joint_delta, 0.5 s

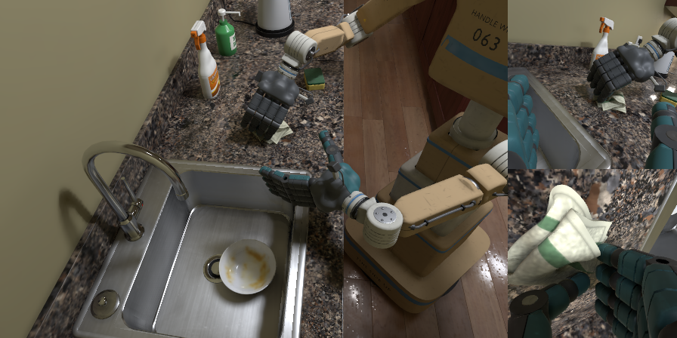R joints 4 42 113 -147 73 155, 550 -414 915, 62 -2 -79, 59 67 45, 6, tips 0 -17 179, 43 15 183, 14 15 183, -14 15 183, -43 15 183. L joints 40 -5 54 83 -76 16, 591 -168 991, 0 -99 -11, -97 -2 23, 156, tips 0 97 180, 43 -93 183, 14 -93 183, -14 -93 183, -43 -93 183. Torso joints 559. Camera 974 258 1650, -32 -56 -77, -81 58 -8

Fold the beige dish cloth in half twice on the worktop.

R550471496467607475501t500499500i500500500m500500500r500500500l500500500 L500500499500500500500
